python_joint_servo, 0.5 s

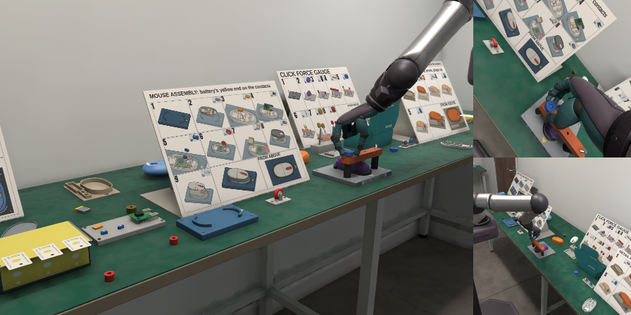R joints 45 83 46 120 19 -39 -85, 455 73 890, -1 1 -100, 92 39 0, 21, tips 9 28 123, 25 62 125, 4 65 125, -10 43 56, -22 42 50. Torso joints 868. Base. Camera -227 1056 1187, 73 -63 -27, -65 -76 1
arm.servo_j([0.790, 1.449, 0.810, 2.094, 0.340, -0.673, -1.477])
arm.gripper.move(0.021)
arm.move_thumb(0.009, 0.028, 0.123)
arm.move_index(0.025, 0.062, 0.125)
arm.move_middle(0.004, 0.065, 0.125)
arm.move_ring(-0.010, 0.043, 0.056)
arm.move_little(-0.022, 0.042, 0.050)
torso.move(0.868)
base.move(0.000, 0.000, 0.000)

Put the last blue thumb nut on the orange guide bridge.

arm.servo_j([0.789, 1.449, 0.810, 2.093, 0.342, -0.676, -1.476])
arm.gripper.move(0.045)
arm.move_thumb(0.014, 0.016, 0.124)
arm.move_index(0.024, 0.077, 0.125)
arm.move_middle(0.006, 0.077, 0.125)
arm.move_ring(-0.010, 0.041, 0.063)
arm.move_little(-0.021, 0.040, 0.056)
